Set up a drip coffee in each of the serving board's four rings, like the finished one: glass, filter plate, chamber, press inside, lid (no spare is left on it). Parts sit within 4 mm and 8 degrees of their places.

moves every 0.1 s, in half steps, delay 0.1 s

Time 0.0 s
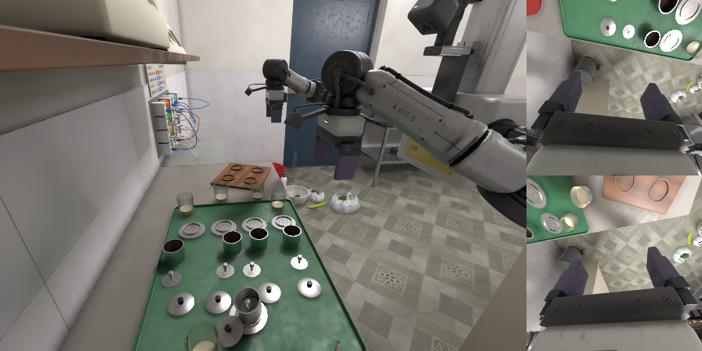C525 R513552495500600500484500599094e567532550 L538549367500600500484500599094e600537327

hold
L500496509500502500500
L504484544501514503500e489482515
L513466598503530503500e479460532
L529452645503546503500e471438550
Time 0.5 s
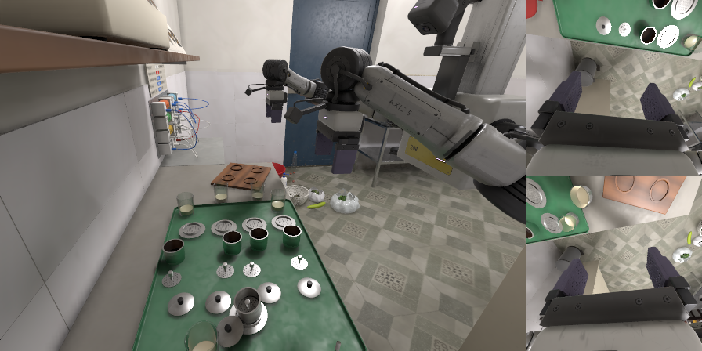C525 R513552495500600500484500599094e566532550 L539547373499600501491499600094e599536328

L550450667501554503500e469424563
L565460659498552499500e477420566
L566474626497542497500e484432559
L550486579497528497500e493454541
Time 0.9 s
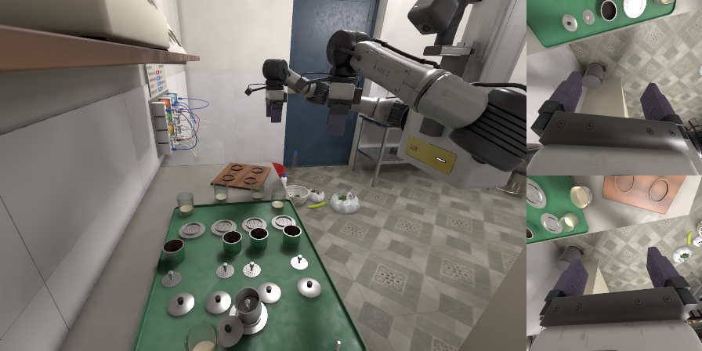C525 R513552495500600500484500599094e567532550 L549538407498600500529500596094e593521341

L524494535e498478519
L507498510501504498500
hold
hold
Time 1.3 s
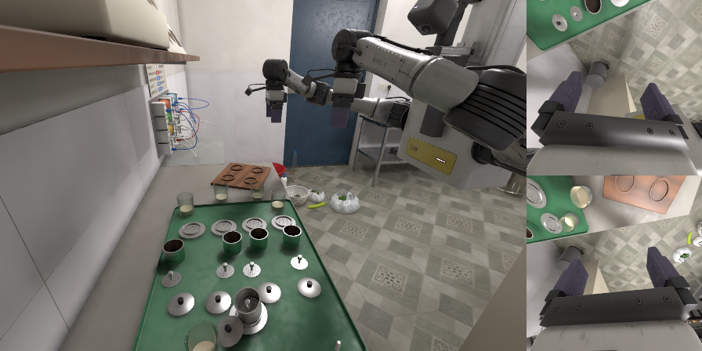C525 R513552495500600500484500599094e567532550 L554536415500600500537501593094e592514347

hold
R500508500 L500508500
R500522500e500520500 L500522500e500520500
R500536500e500538500 L500536500e500538500
R502542501e500544500 L500542500e500544500
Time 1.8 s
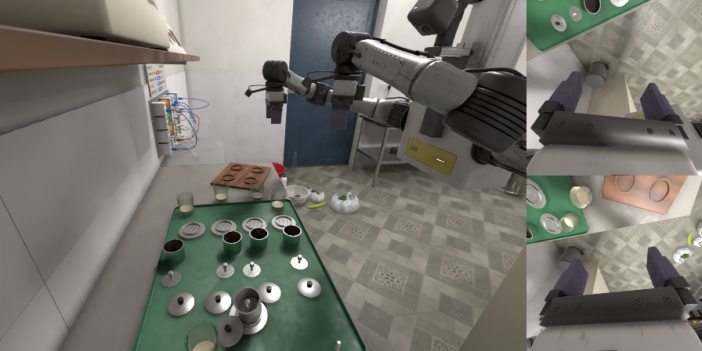C525 R513554495500600500484500599094e567534550 L554539415500600500537500593094e592516346

R500534500e500536500 L500534500e500536500
R500522500e500522500 L500522500e500524500
hold
hold
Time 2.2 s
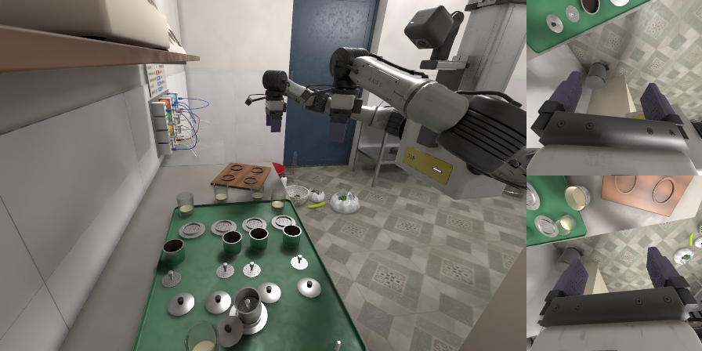C525 R513562495500600500484500599094e567542550 L554546415500600500537500593094e592524347

hold
hold
hold
R503504499
R510510498500502500500
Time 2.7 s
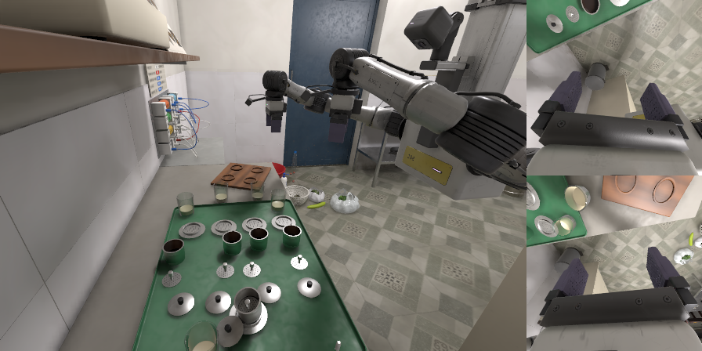C525 R513562495500600500484500599094e567542550 L554546415500600500537500593094e592524347

R519518497502506501500
R531528494502510501500 L500500500
R543538493501512503500
R556546492501514503500
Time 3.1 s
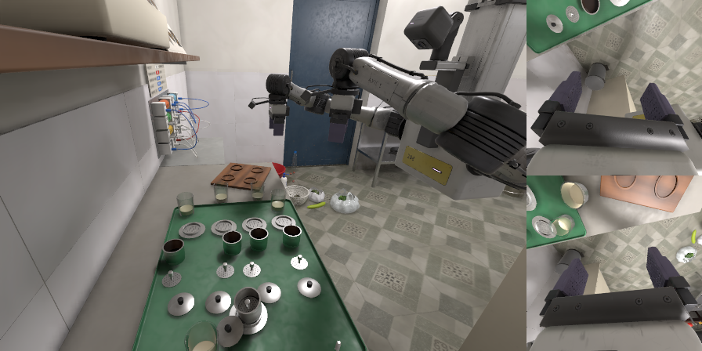C525 R517566494499600501488499599094e568544553 L554546415500600500537500593094e592524347

R567550493502514501500
R577554495500516500500
R585554497498516499500
R591552497498516499500
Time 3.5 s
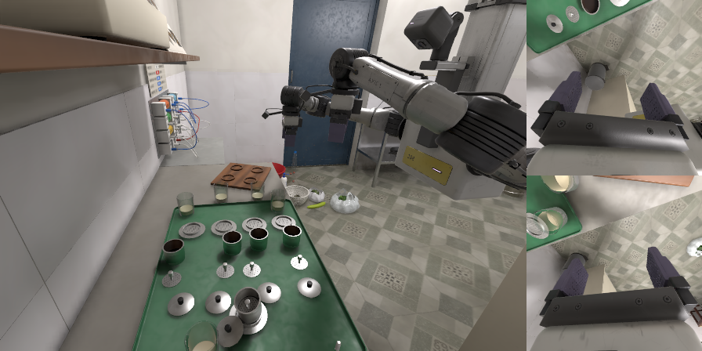C525 R531577493498600502499498600094e572549560 L554546415500600500537500593094e592524347

R593550498498516499500
R592544500499516497500
R586538504499514497500
R575532505497510497500
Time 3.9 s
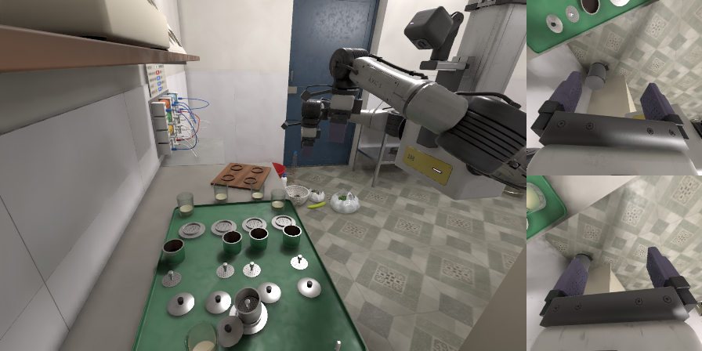C525 R551587493498600501511499599094e577555568 L554546415500600500537500593094e592524347

R562524504497508497500
R543514502499506497500
R523508502
hold
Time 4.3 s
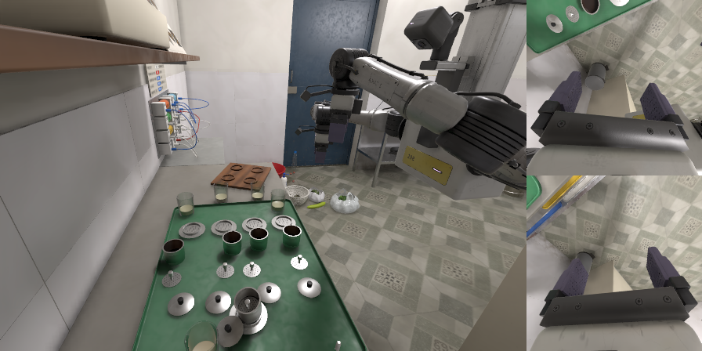C525 R565593494499600500518500598094e581557573 L554546415500600500537500593094e592524347

hold
R500500500
B504500505
B515500518
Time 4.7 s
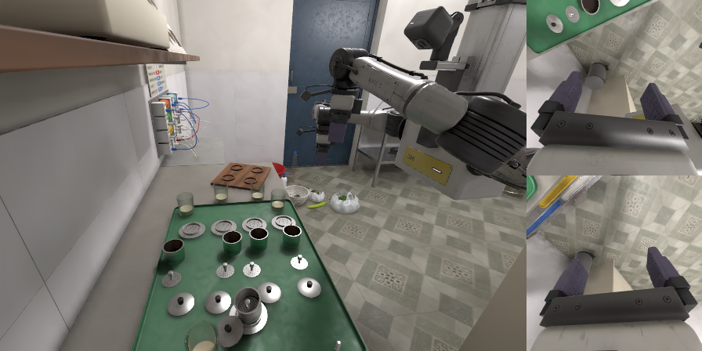C525 R566593494500600500518500598094e582558573 L554546415500600500537500593094e592524347

B529500535
B542499550
B551497561
B554495565
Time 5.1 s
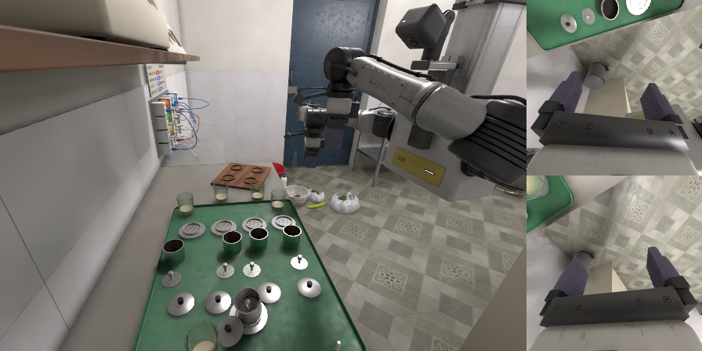C525 R548593479500600500506500600094e560558562 L546546399500600500526500597094e591524338

B552492563
B545491556
B536492545
B522493529
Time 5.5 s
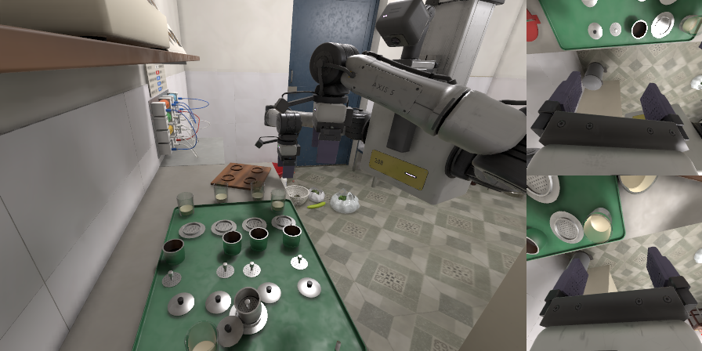C525 R522593455500600500488500599094e517558538 L534546376500600500508500600094e591524324

B509497512
hold
hold
hold
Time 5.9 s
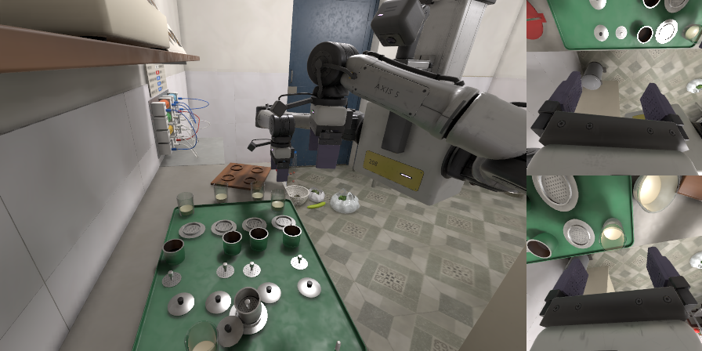C525 R518593451500600500484500599094e506558531 L533546372500600500504500600094e591524320

hold
hold
hold
hold
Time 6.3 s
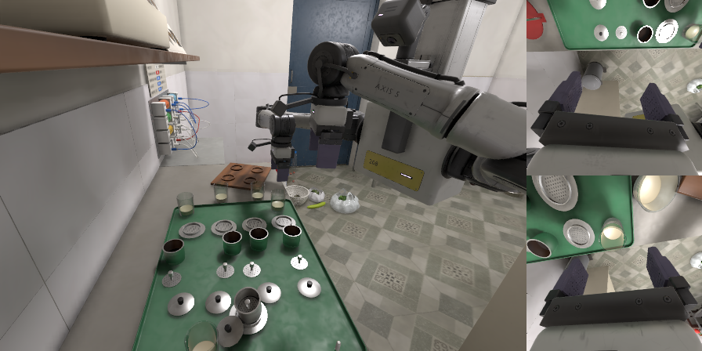C525 R518593451500600500484500599094e507558531 L533546372500600500504500600094e591524321

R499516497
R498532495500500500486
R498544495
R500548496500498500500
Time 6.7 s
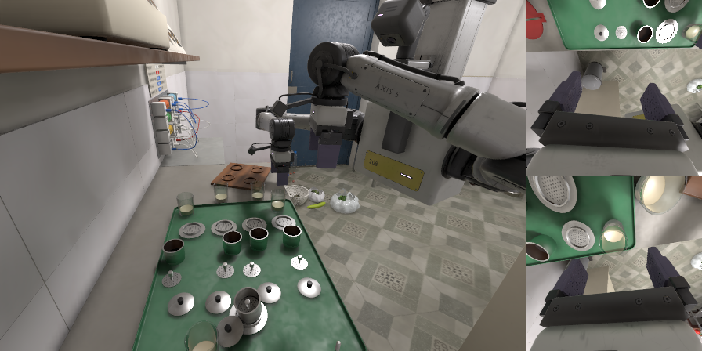C525 R518598450500600500484500599094e507559530 L533546372500600500504500600094e591524321

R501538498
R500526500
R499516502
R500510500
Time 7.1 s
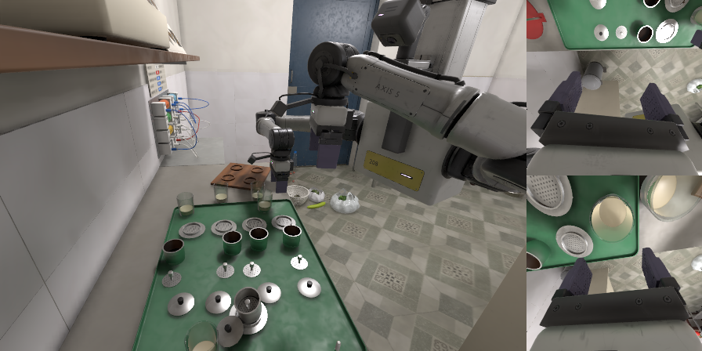C525 R518605450500600500483500599080e507563530 L533546372500600500504500600094e591524321

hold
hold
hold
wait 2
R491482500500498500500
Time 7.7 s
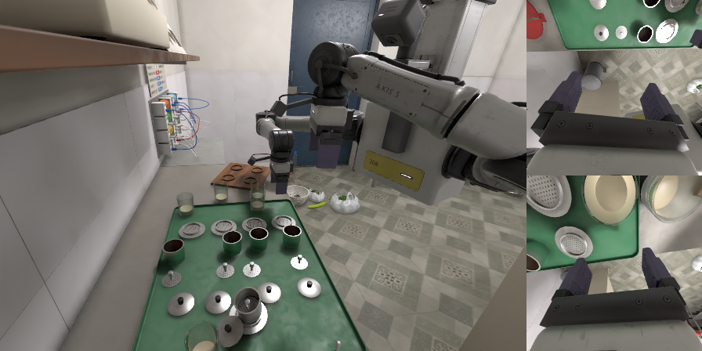C525 R518606450500600500483500599080e507564530 L533546372500600500504500600094e591524321

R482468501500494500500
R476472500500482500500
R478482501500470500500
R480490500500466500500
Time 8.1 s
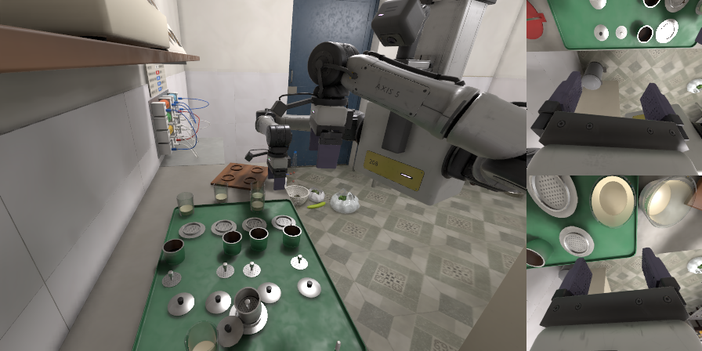C525 R514601450500600500477500597080e507562531 L533546372500600500504500600094e591524321

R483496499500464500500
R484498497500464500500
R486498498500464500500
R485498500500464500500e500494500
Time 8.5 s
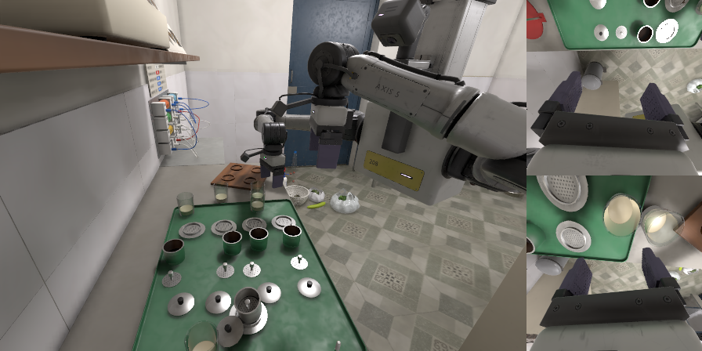C525 R511600450500600500455500589080e507561531 L533546372500600500504500600094e591524321

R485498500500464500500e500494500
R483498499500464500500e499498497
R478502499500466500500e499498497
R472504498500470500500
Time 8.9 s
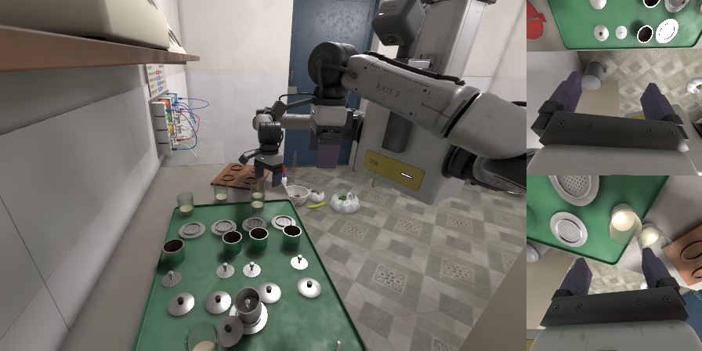C525 R507599449500600500429500571080e507561530 L533546372500600500504500600094e591524320

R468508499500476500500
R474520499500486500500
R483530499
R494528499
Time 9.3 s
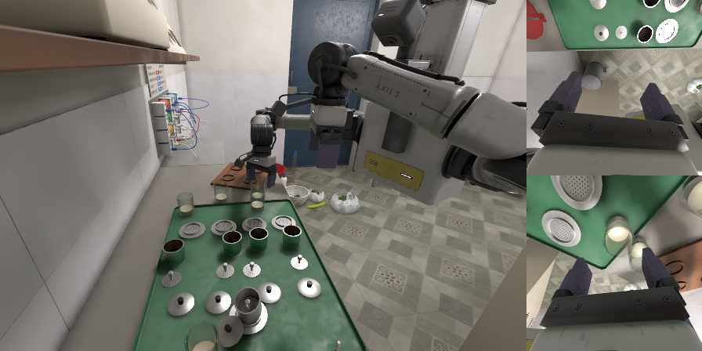C525 R501602449501600500418501557080e507561530 L533546372500600500504500600094e591524321

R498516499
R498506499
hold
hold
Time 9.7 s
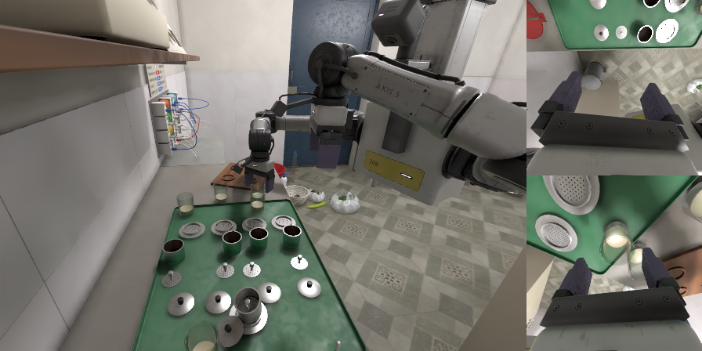C525 R500606449501600500418501557080e507563530 L533546372500600500504500600094e591524321

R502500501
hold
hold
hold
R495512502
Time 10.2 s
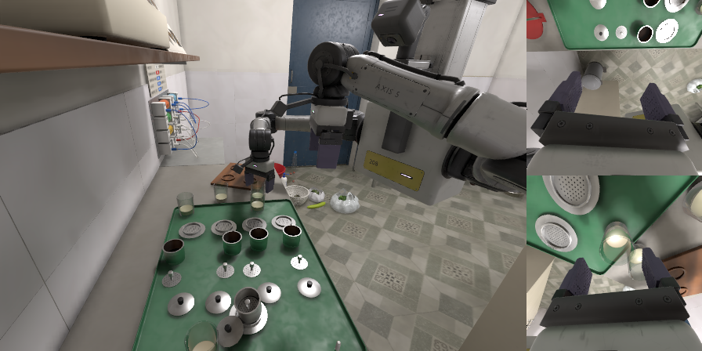C525 R500606449501600500418500557080e507563530 L533546372500600500504500600094e591524321

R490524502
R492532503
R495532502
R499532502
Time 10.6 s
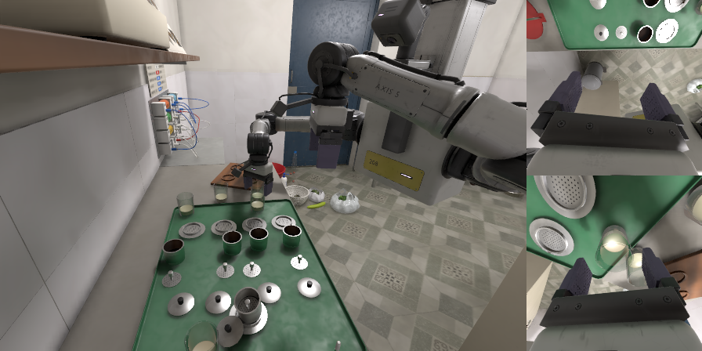C525 R498610449501600500418501557080e507565530 L533546372500600500504500600094e591524321

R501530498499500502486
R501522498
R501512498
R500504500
